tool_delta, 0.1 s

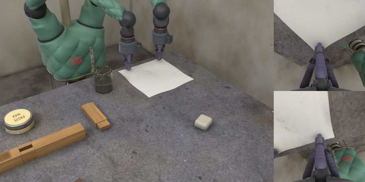R -44 730 1249, 0 100 0, -71 0 -71, 2. L 111 730 1350, -1 100 0, -91 -1 -41, 2. Camera 749, 0 57 82, 100 0 0

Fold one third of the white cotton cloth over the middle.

R497502492504499486540 L496500491497496500540
